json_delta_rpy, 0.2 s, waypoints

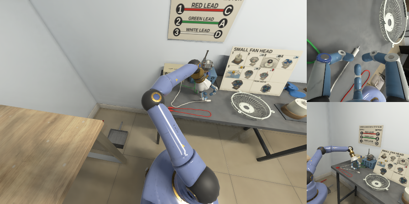R 548 -122 849, -3 -60 -80, -88 -36 31, 23, tips 0 -20 133, 17 10 132, -17 10 132. Base. Camera 16 164 1351, 64 11 -76, 17 -99 0

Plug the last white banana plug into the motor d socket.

{"arm": {"position": {"x": -4.0, "y": 7.4, "z": -10.2}, "rotation": {"roll": 0.0, "pitch": 0.0, "yaw": 9.0}, "thumb": {"thumb_x": 0.0, "thumb_y": -0.5, "thumb_z": 0.0}, "index": {"index_x": -0.2, "index_y": 0.0, "index_z": -0.3}, "middle": {"middle_x": -0.7, "middle_y": 0.7, "middle_z": 0.1}}}
